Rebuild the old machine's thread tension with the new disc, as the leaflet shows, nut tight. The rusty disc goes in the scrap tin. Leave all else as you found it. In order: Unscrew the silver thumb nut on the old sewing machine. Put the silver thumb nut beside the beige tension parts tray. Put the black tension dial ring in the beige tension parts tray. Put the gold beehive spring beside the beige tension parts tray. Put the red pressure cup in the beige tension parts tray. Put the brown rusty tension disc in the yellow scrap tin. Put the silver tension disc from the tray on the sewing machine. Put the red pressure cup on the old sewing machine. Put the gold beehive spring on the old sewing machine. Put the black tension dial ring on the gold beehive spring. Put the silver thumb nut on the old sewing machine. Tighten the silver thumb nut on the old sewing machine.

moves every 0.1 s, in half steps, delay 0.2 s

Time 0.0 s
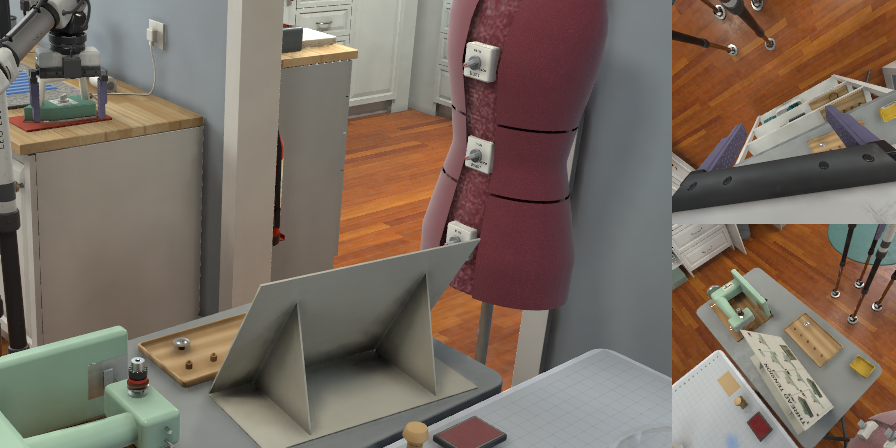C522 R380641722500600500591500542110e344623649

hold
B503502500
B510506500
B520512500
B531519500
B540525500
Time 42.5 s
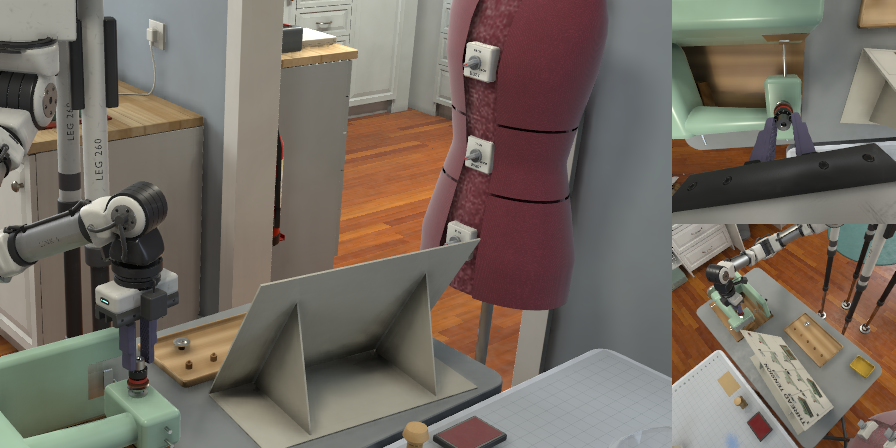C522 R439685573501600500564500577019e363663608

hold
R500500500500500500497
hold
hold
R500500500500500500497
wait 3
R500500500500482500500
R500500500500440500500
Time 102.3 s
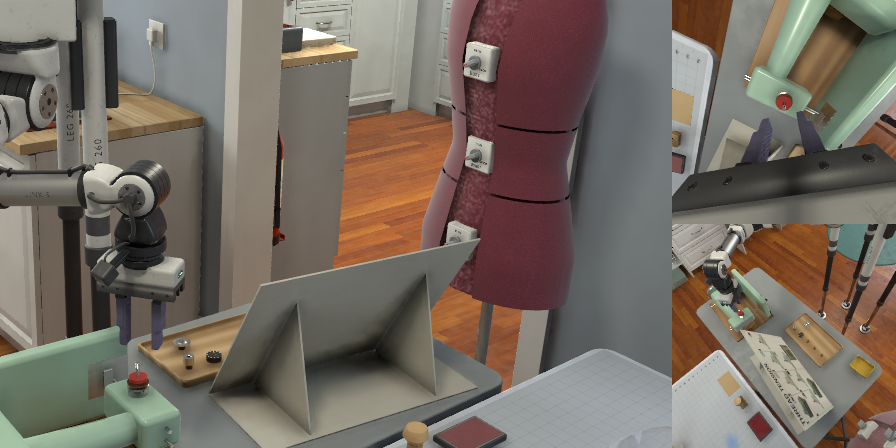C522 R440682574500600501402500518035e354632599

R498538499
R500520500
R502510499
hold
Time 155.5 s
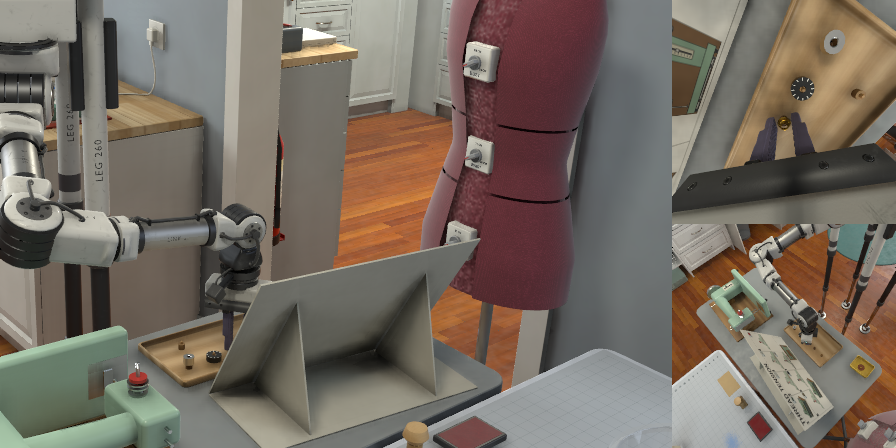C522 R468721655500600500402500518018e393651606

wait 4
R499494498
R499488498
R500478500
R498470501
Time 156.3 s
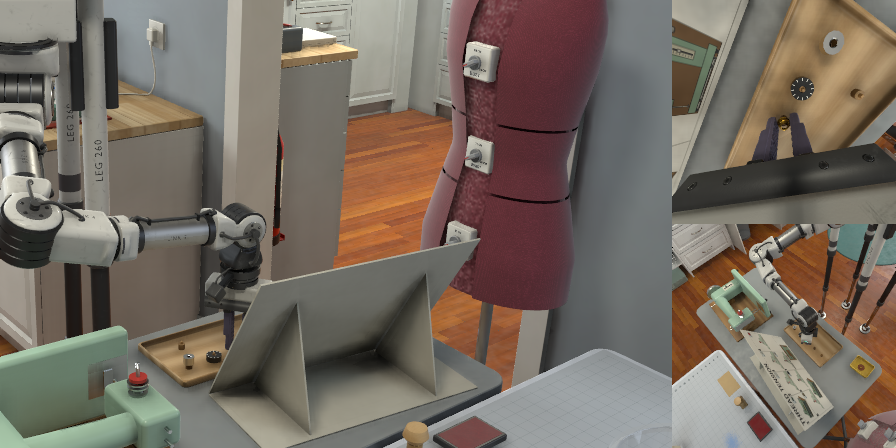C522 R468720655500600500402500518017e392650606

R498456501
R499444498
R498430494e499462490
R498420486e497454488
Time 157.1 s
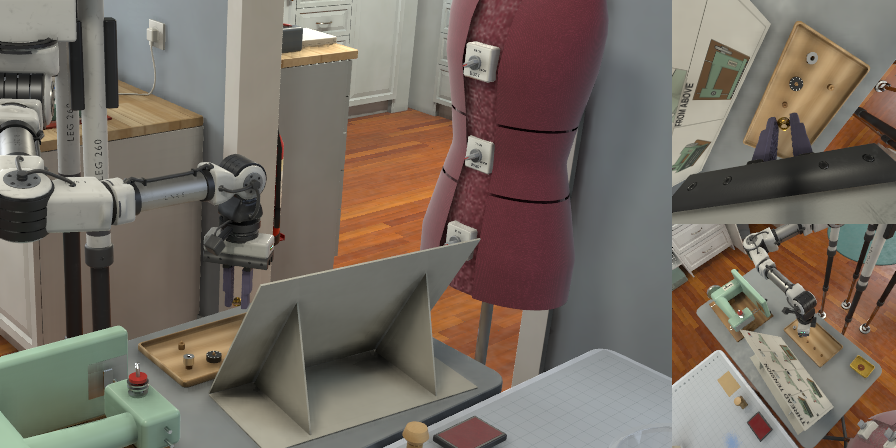C522 R467694651500600500402500518017e390637602

R489422447
R482434435
R474458422
R469478413e439484490
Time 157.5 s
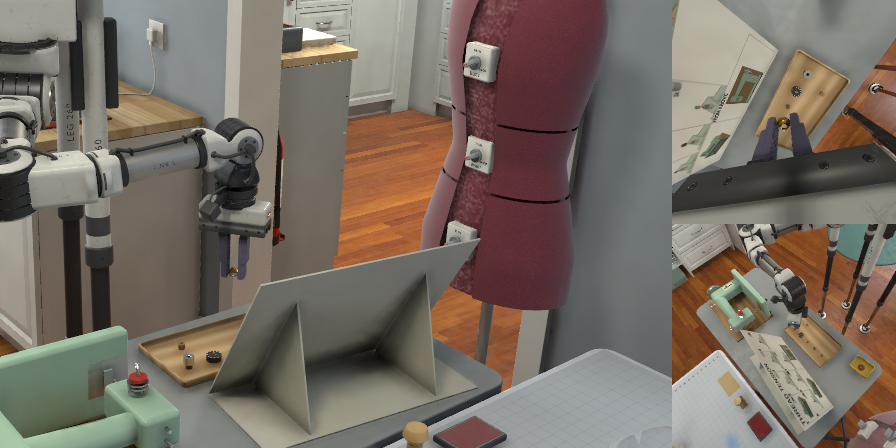C522 R465677640500600500402500518017e384629600

R466490408e433488492
R462494409
R462496411
R464496410
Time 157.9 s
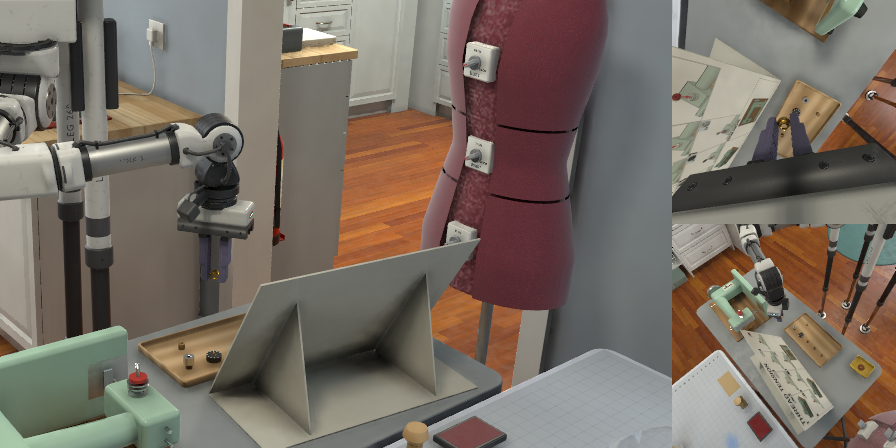C522 R458674621500600500402500518017e371627598

R466496410
R464494410e457488502
R462492411e461488503
R463490413e468492503
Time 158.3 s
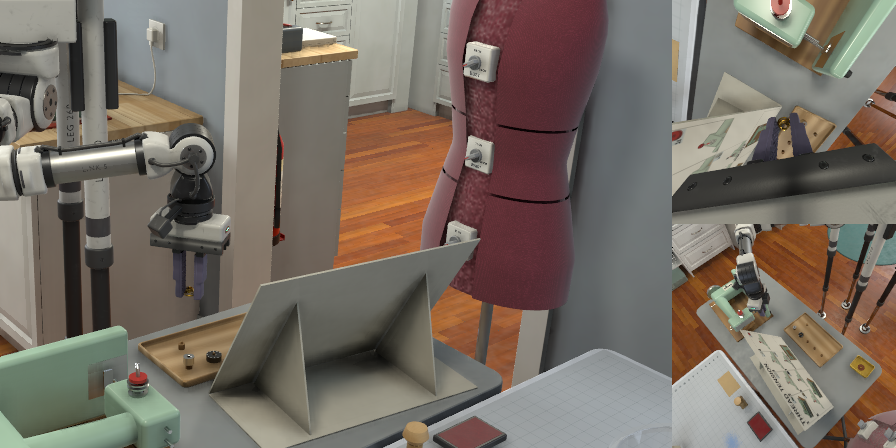C522 R451673603500600501402500518017e361627598

R465492412e474498503
R465494412e474490503
R467504418e482498503
R469516428e484504502
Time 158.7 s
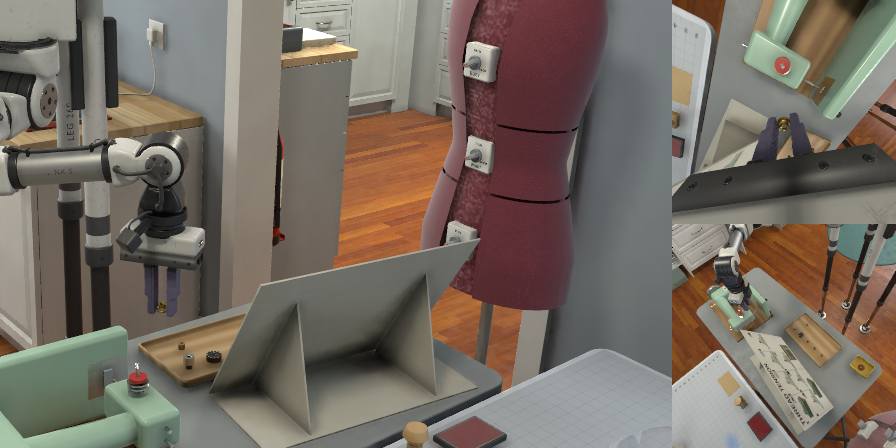C522 R443671584500600501402500518017e355625599

R480534452
R489550476
R498544492
R499538498
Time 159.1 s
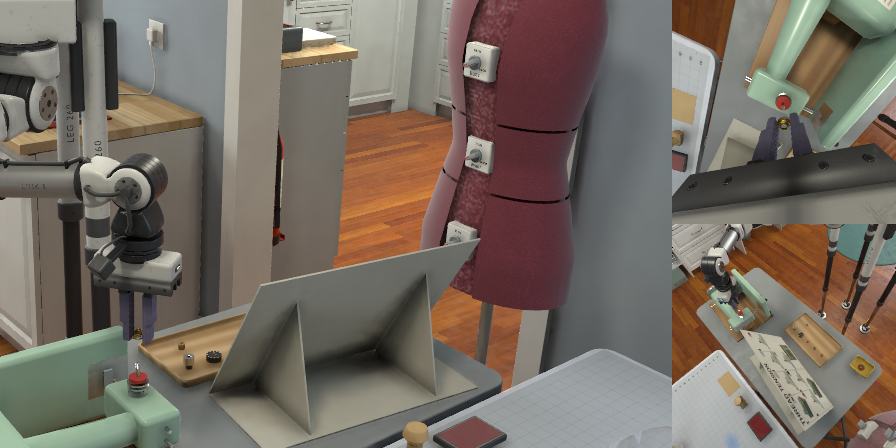C522 R439678573500600501402500518017e353628599

R500524500
R500514500
R501506502
hold
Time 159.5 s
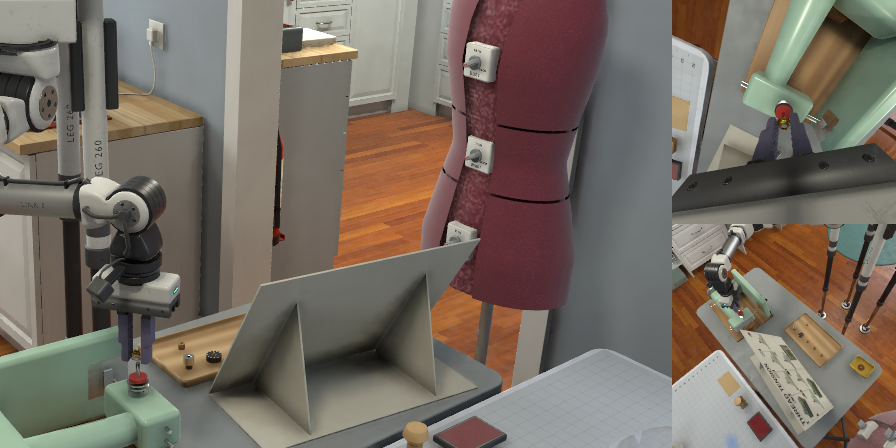C522 R439683573500600500402500518017e353631599

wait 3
R502502501
R502504501
R502506499
R502506499
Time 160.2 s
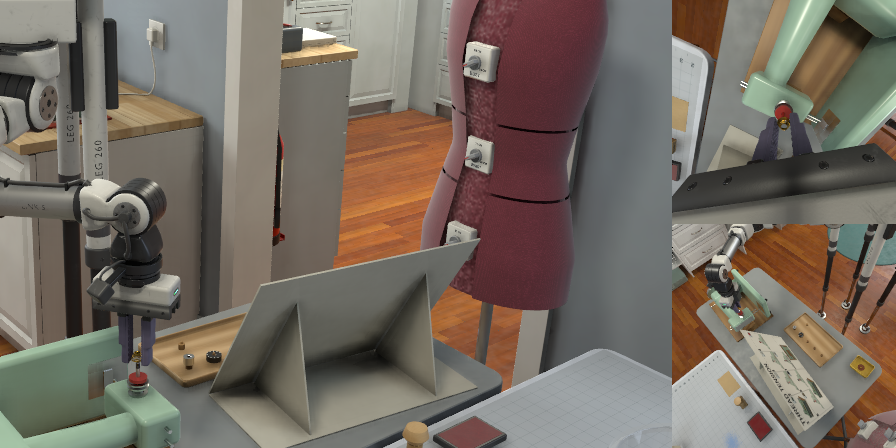C522 R439684573500600500402500518017e353632599

R500506500
R500506500
R500508500
R500510500
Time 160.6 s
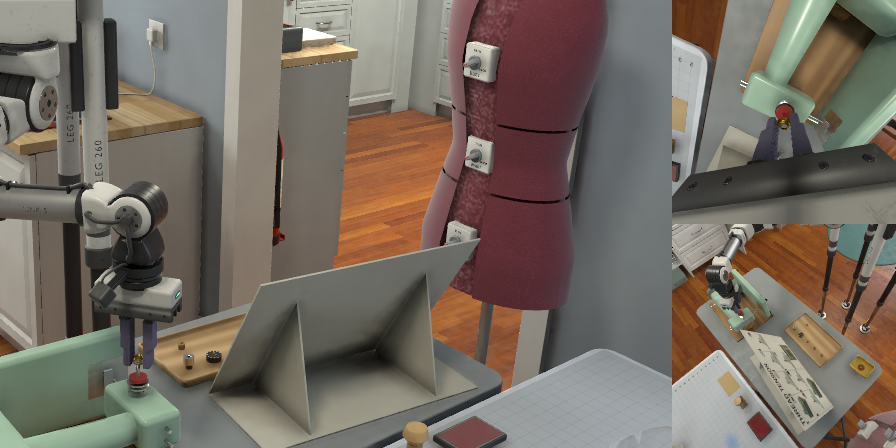C522 R439685573500600500402500518017e353632599

R501510502
R501508502
R501508502
R500508500
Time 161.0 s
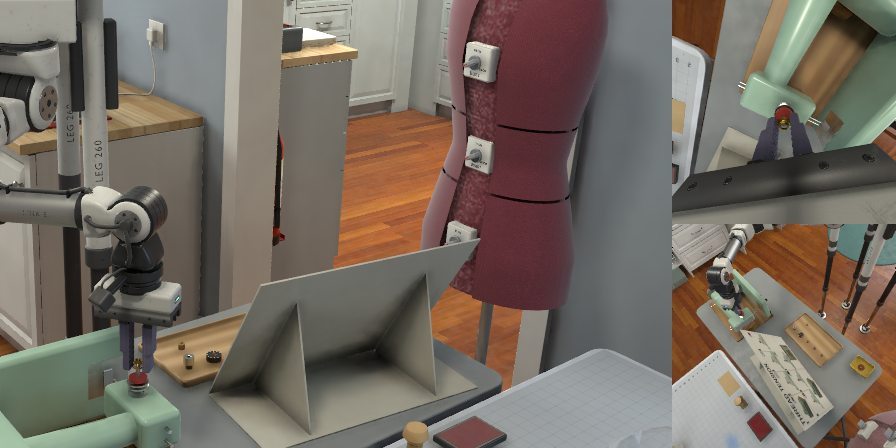C522 R439687573500600500402500518017e353633600

R502508499
R502510499
hold
R502506501
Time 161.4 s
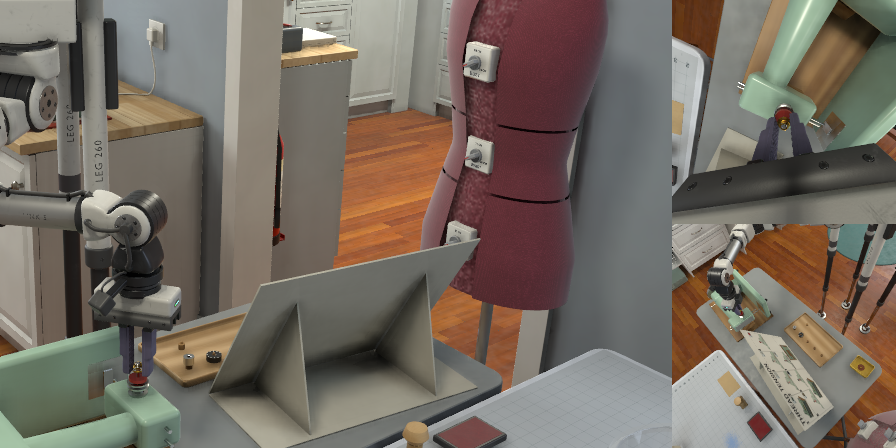C522 R439688573500600500402500518017e353634600

hold
R502504501
hold
hold
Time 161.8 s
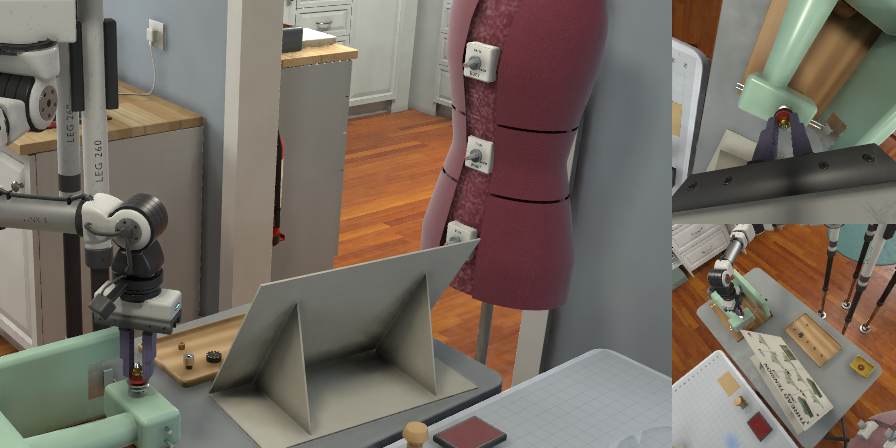C522 R439689573500600500402500518017e353635600

hold
R502500501500500500510
hold
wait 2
R500500500
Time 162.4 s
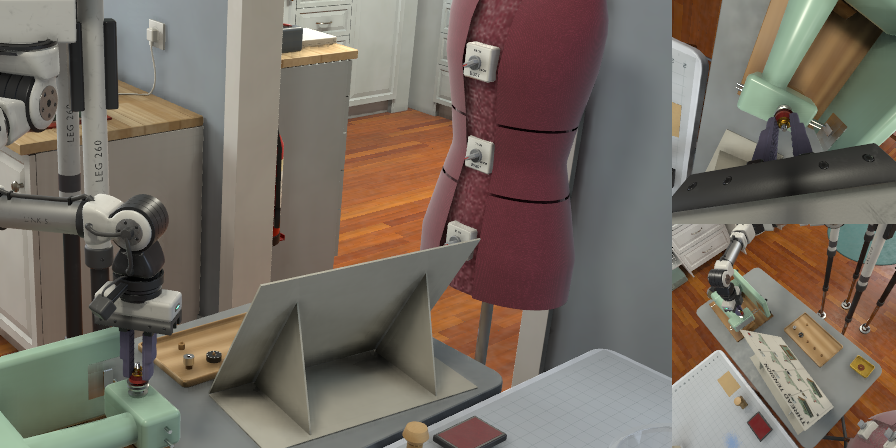C522 R439690573499600500402499518026e353635600

hold
hold
hold
R500490500
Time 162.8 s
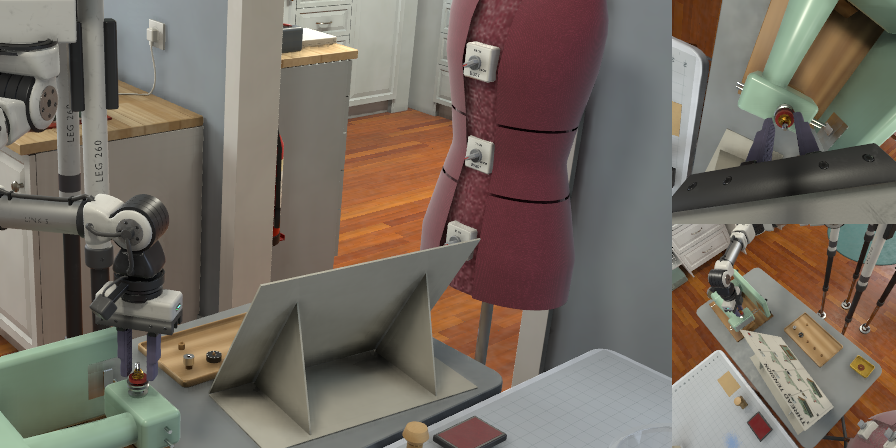C522 R439690573500600500402500518027e353635600

R500480500
R500464500e499478498
R501452504e499472498
R507440517e501468498
R512438534e501468498
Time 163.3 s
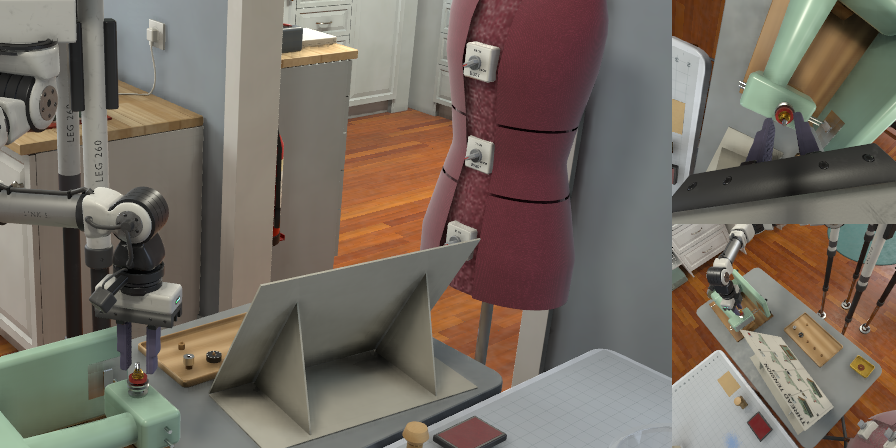C522 R439684573500600500402500518027e353631599

R519458559
R522482579500500500503
R527502590
R528508594502500499505
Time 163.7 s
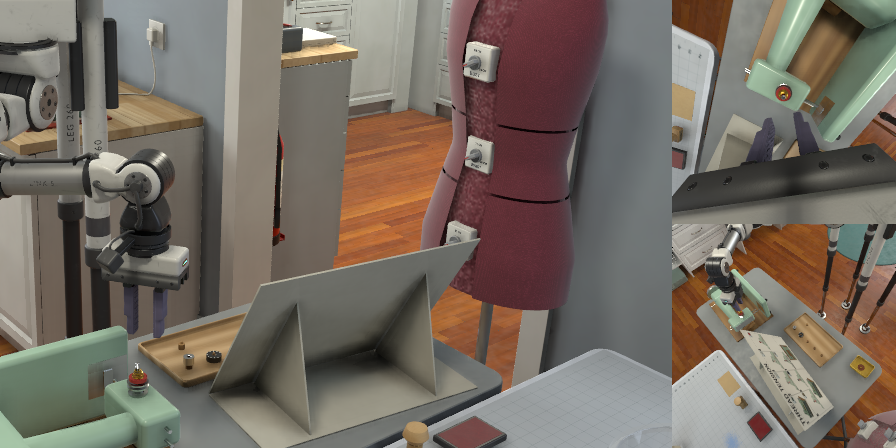C522 R442674583500600500402500518027e354627599

R528510594e524504497
R525510590
R525508590
R525506590500500500503
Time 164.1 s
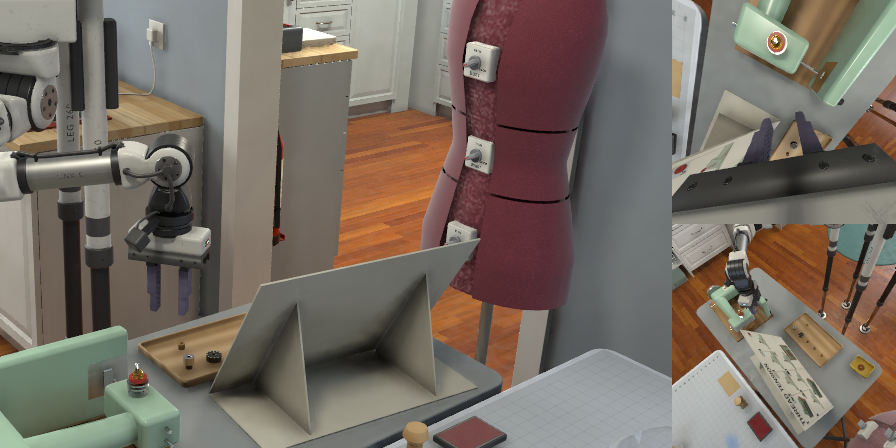C522 R448675602500600500402500518032e359628598

R526506592
R525510595e548500499
R525518595
R523526589
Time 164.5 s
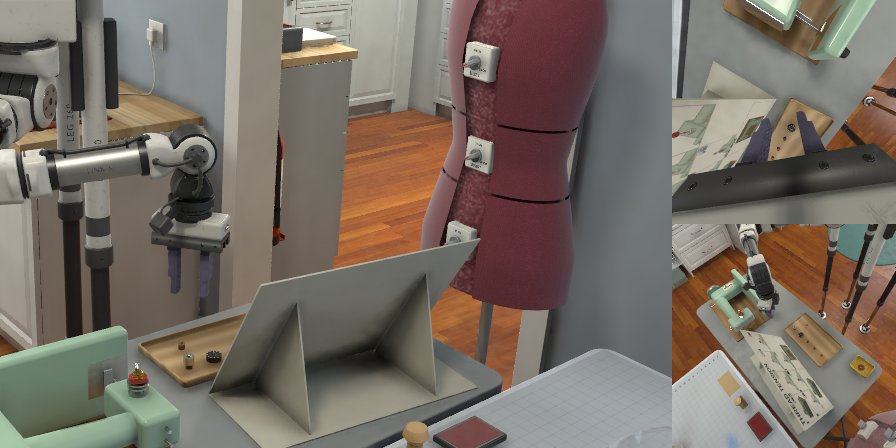C522 R453677621500600500402500518035e367630598

R519548574
R514568558
R512582549
R510586543e524542510
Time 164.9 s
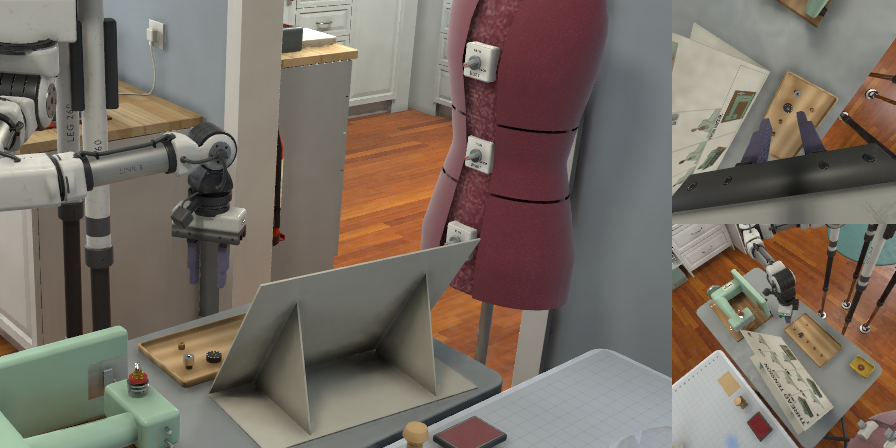C522 R457685638500600500402500518035e377635599

R508590535e517540510
R503590524
R500586515
R500576506
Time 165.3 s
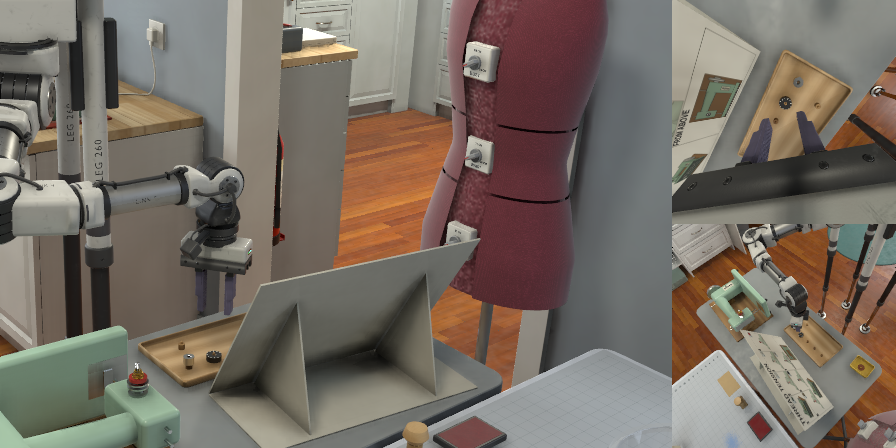C522 R459703646500600500402500518035e381644601

R500562500
R499548498
R499532496
R499520498
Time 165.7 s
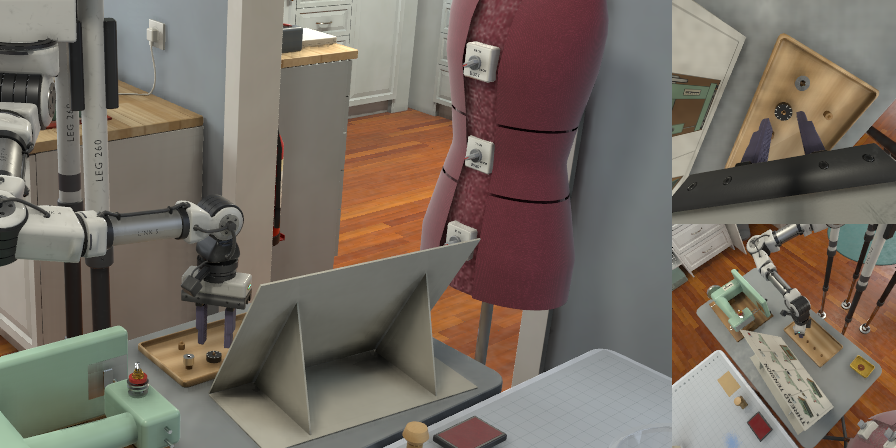C522 R459718648500600500402500518035e380651603

hold
hold
hold
R499500498500500500497
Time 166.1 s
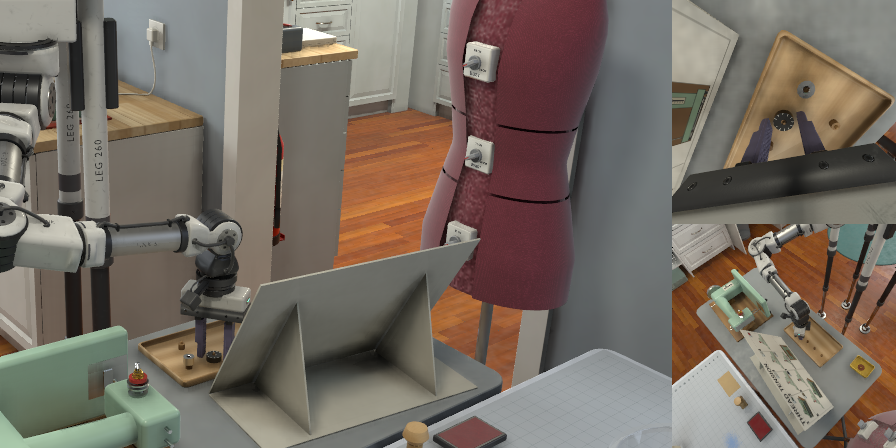C522 R459722647500600500402500518035e380652604

hold
hold
hold
R500500500500500500497
hold
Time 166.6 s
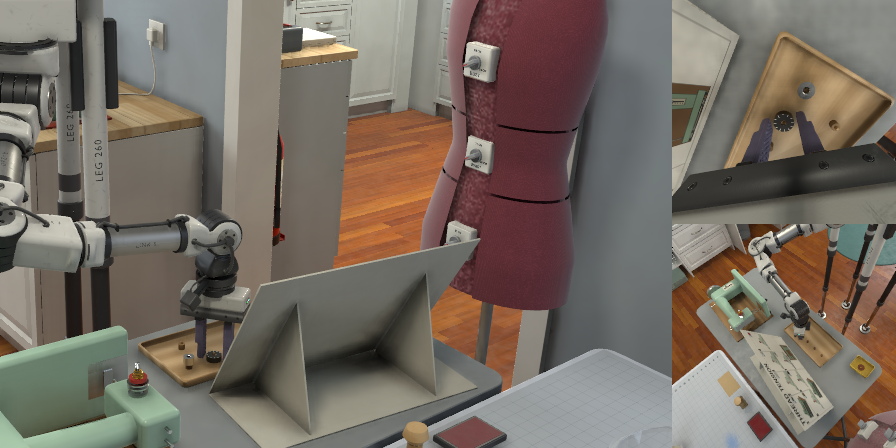C522 R459722647500600500402500518032e380652604

R500500500500500500497
hold
R501500502500500500497
hold
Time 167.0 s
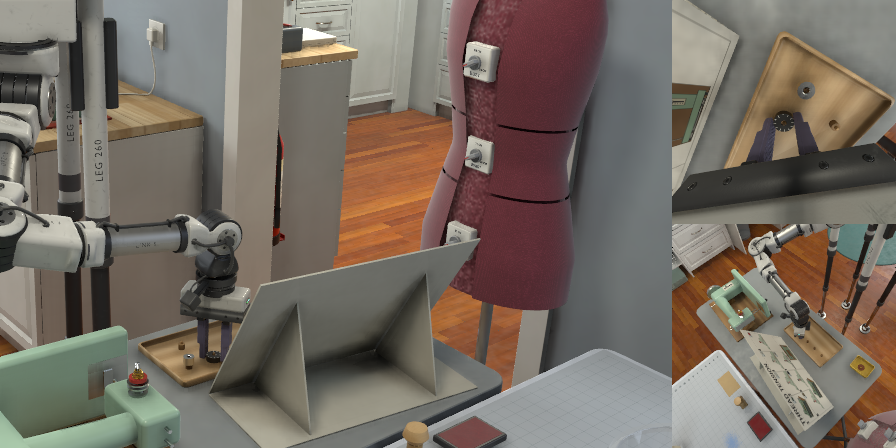C522 R458722647500600500402500518026e380652604

hold
R500500500500500500497
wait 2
R499496498
R499492498
R500480500
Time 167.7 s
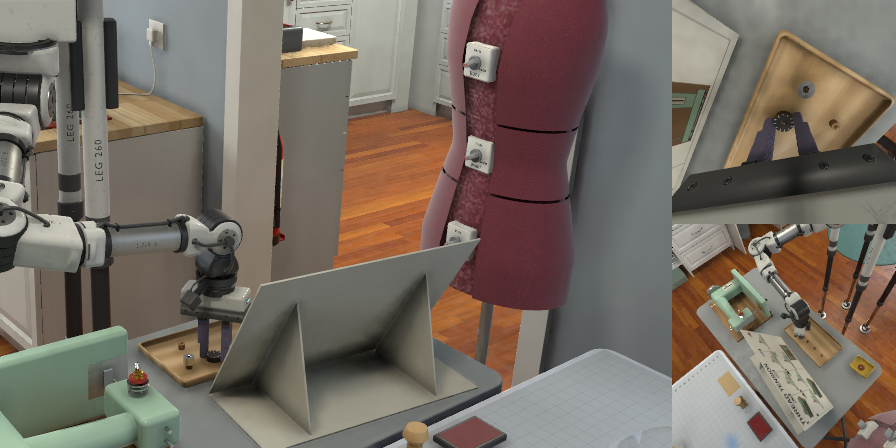C522 R459722647500600500402500518026e380652604

R500470500
R500456500e502476493
R499446498e502468491
R498432494e499464490
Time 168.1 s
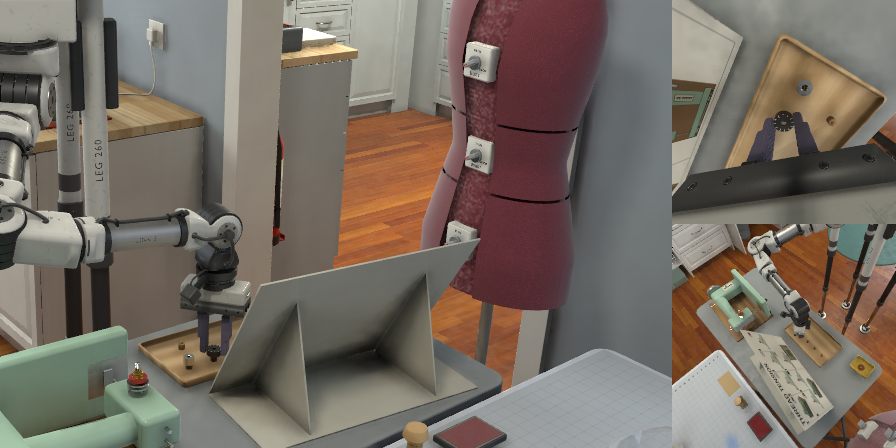C522 R458717647500600500402500518026e380649603

R497422488e495462489
R497414480e489460489
R495410474e487454489
R495410468e485452490
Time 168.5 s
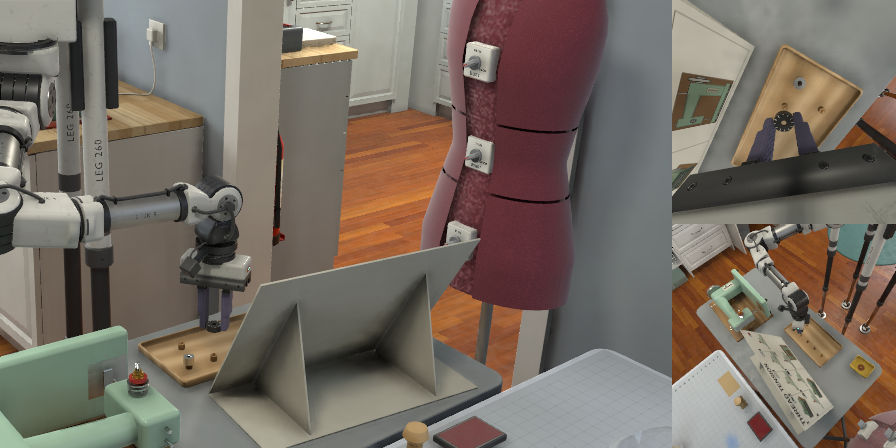C522 R458702645500600500402500518026e379641601

R494412464e485454492
R491420455e479458493
R488432441
R483452424
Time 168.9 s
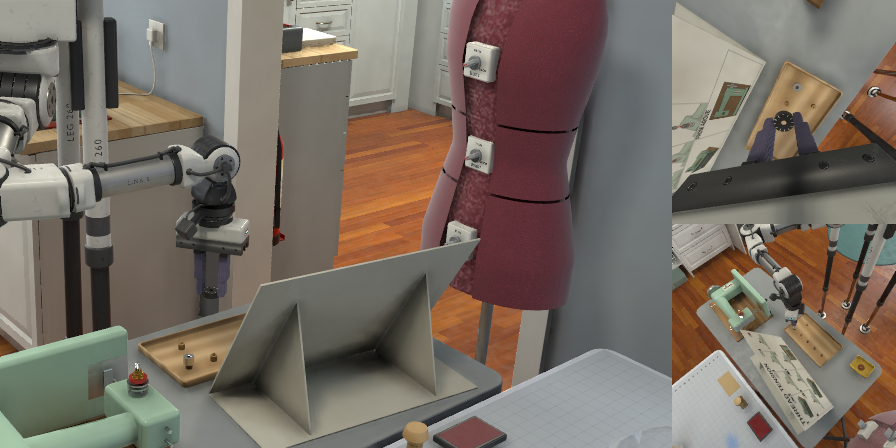C522 R457683639500600500402500518026e375632599

R478472413
R475484405
R473490404e452492501
R473494406e457490502
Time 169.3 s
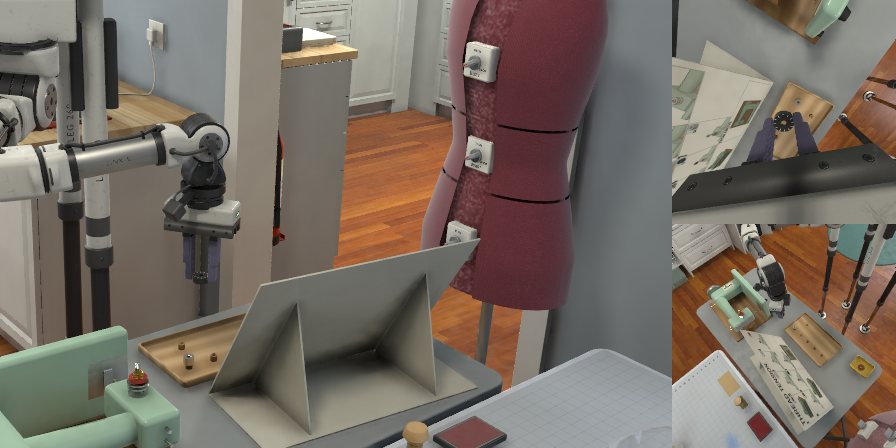C522 R453674622500600500402500518026e366628598

R472494408e461492503
R470494409e466496503
R470492409e474496503
R472492408e476490503
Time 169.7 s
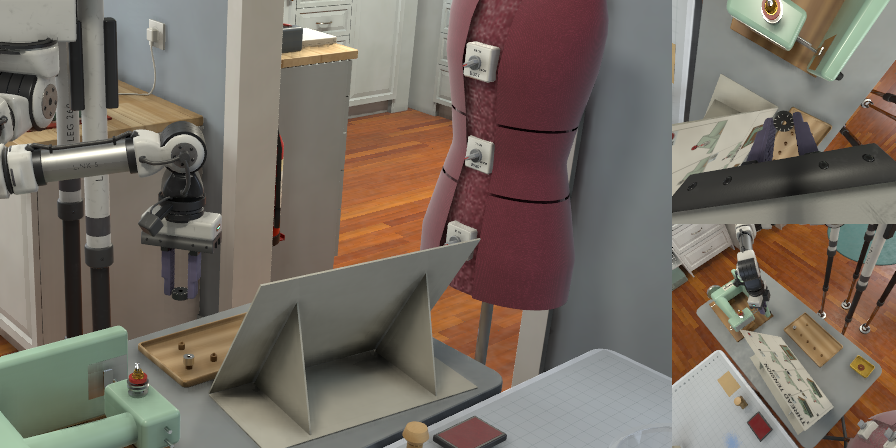C522 R448673603500600500402500518026e357627598

R473496410
R474506414
R478516423
R485534448
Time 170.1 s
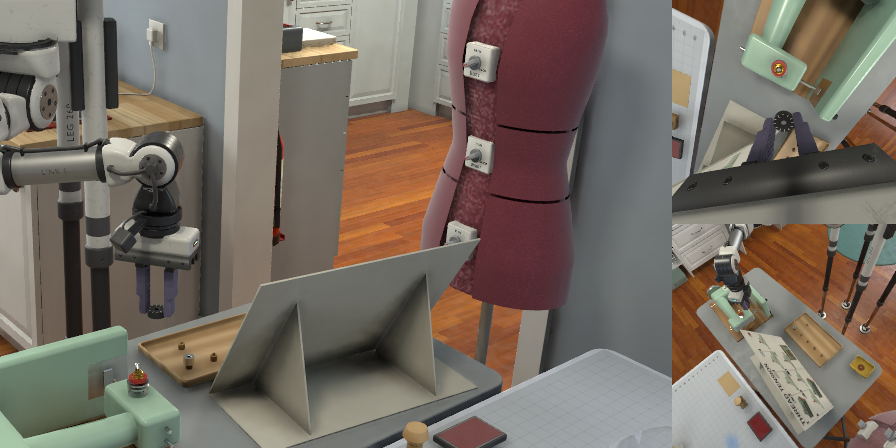C522 R442672584500600501402500518026e354626599

R492546473
R497546488
R499538496e498510501
R500524500e500504500
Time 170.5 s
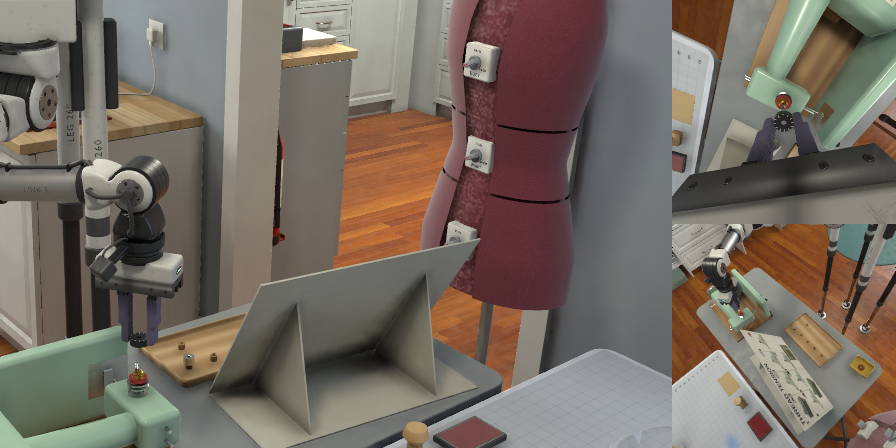C522 R439679574500600500402500518026e353630599

R501514502
hold
R500502500
hold
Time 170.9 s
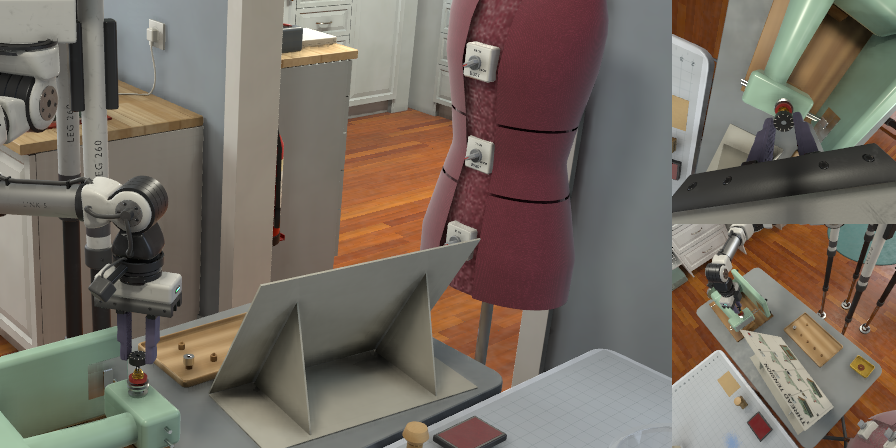C522 R439684574500600500402500518026e353631599

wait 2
R502502499
R501504498
hold
R499504498
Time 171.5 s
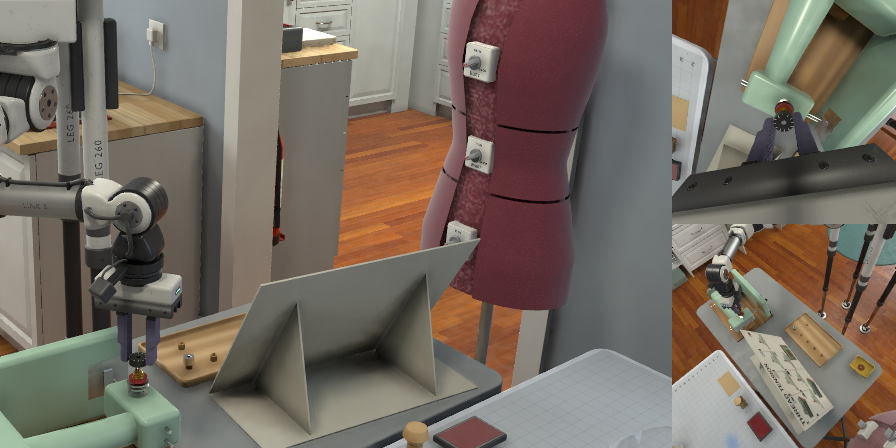C522 R439684574500600500402500518026e353631599

R500506500
R500508500
R500508500
R499506498
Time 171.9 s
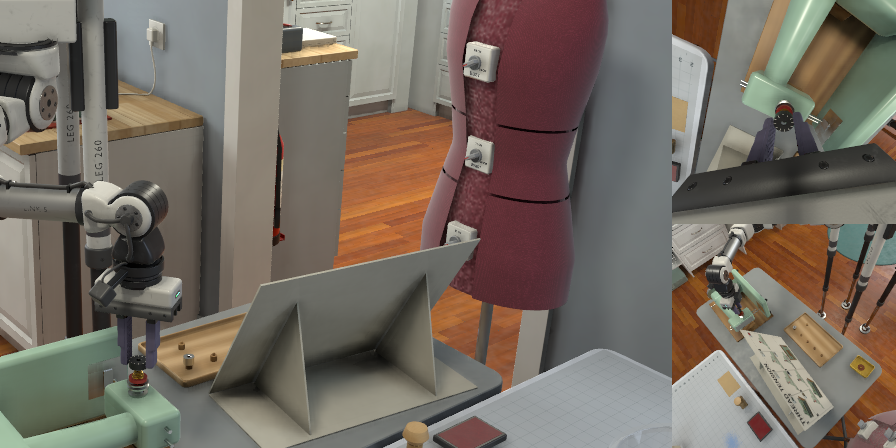C522 R439685574500600500402500518026e353632599

R499506498
R499508498
R500500500
hold
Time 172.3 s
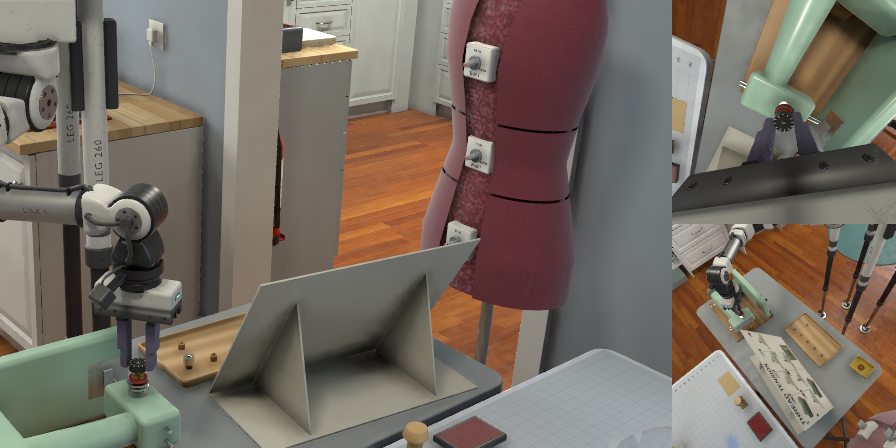C522 R439686573500600500402500518026e353633599

hold
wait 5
R500502500
hold
R500504500
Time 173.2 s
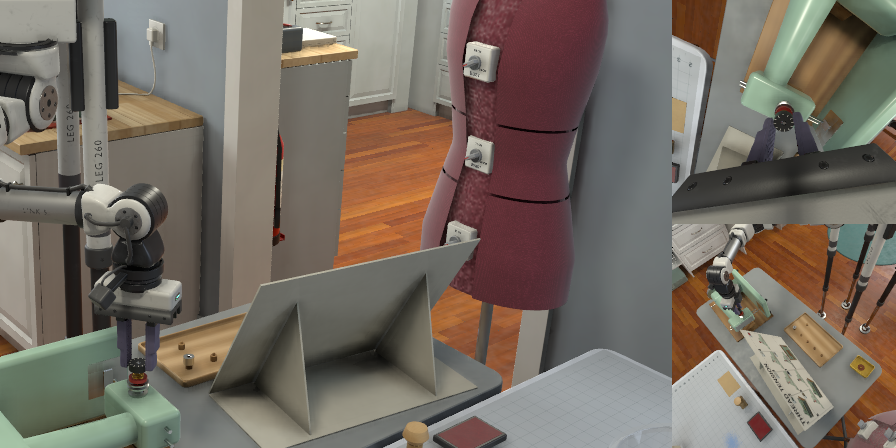C522 R439686573500600500402500518026e353633599

R500504500
R498506501
R498506501
R500506500
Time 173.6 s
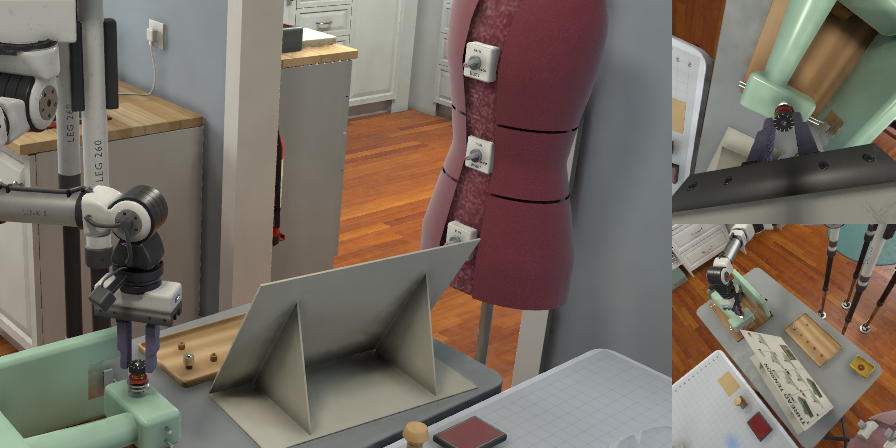C522 R439687573500600500402500518026e353633600

R500504500
R500504500
hold
R500502500
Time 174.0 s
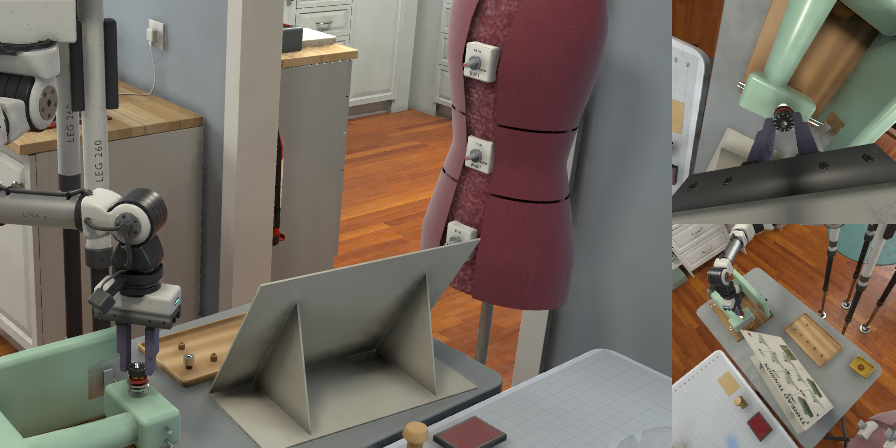C522 R439688573500600500402500518026e353634600

hold
hold
hold
R500500500500500500509
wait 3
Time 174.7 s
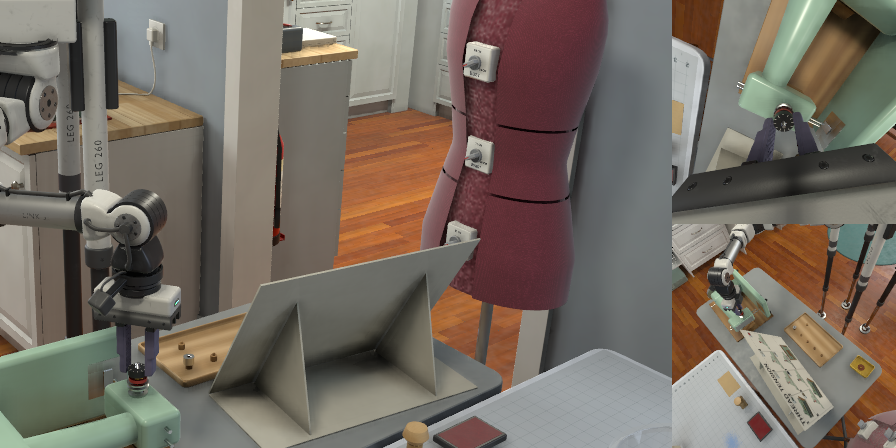C522 R439688573500600500402500518026e353634600

hold
hold
R498492501
R498482501
R500466500
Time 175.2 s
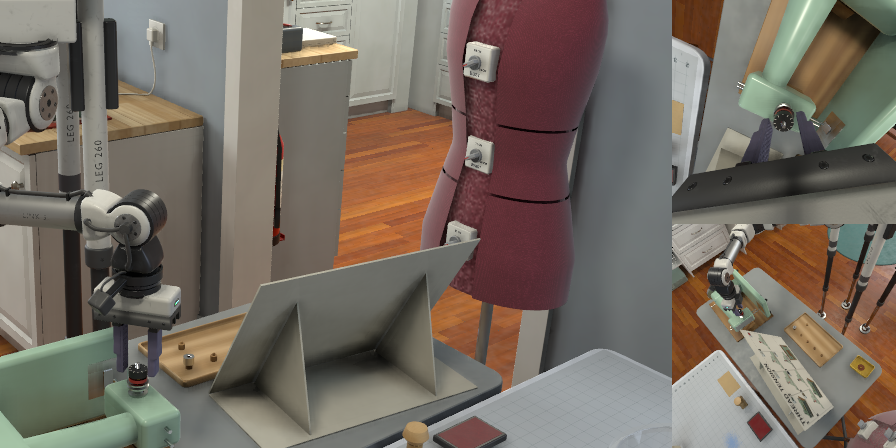C522 R439688573500600500402500518035e353634600

R501452504
R503444520
R505448540e498474499
R508468564e494480500
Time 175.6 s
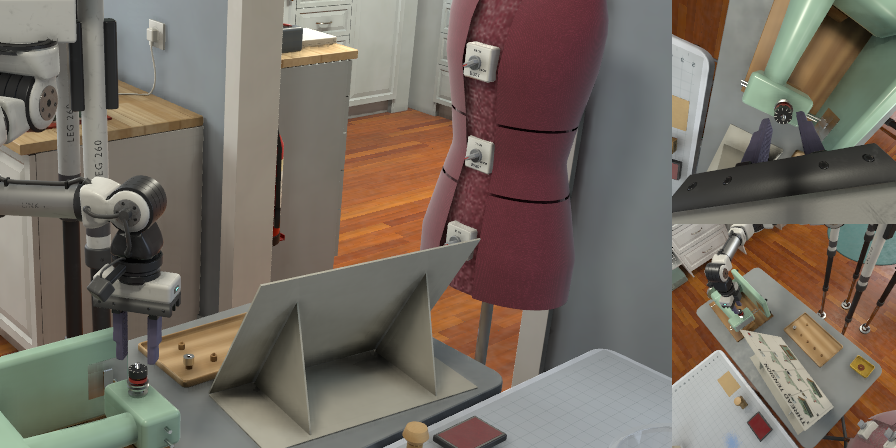C522 R439680574500600500402500518035e353630599

R513490582500500500497
R515506591
R518510593
R516512595
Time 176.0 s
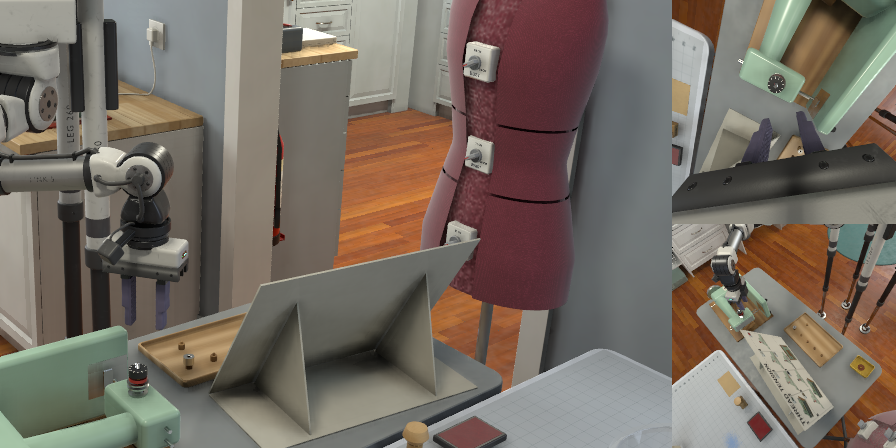C522 R441675588500600499402500518035e352628599

R514510594e514506498
R513508592e522506498
R515510591502500501497e528504496
R517516591
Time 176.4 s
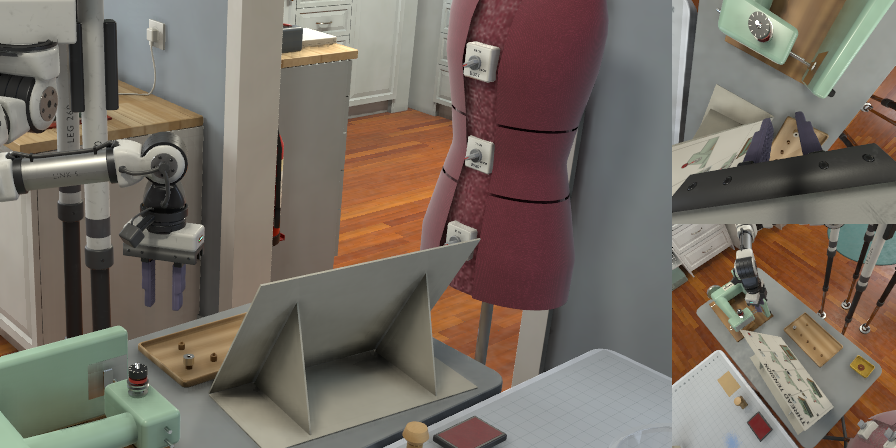C522 R444677608500600499402500518032e355630599

R518524584
R514542573
R509562560
R505576548
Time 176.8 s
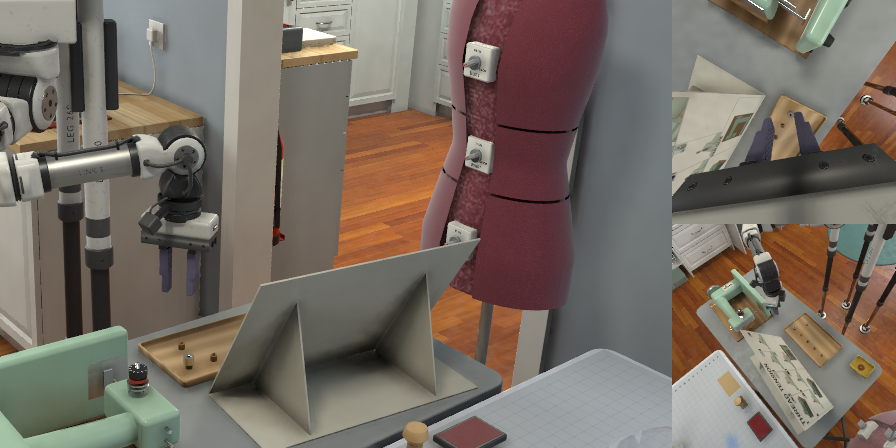C522 R447681626500600500402499518029e363633599

R505584540e514540506
R505588532
R503588524
R500584516
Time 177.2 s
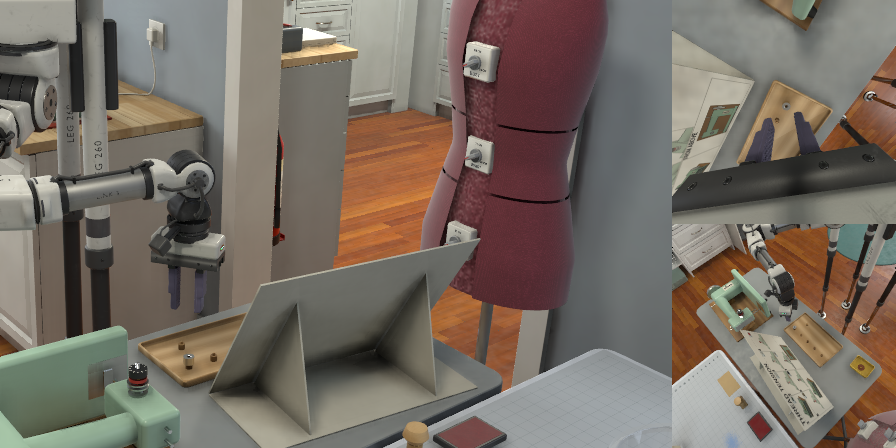C522 R448697636499600500402499518029e366642600

R500576508
R501562504
R500548500
R500532500
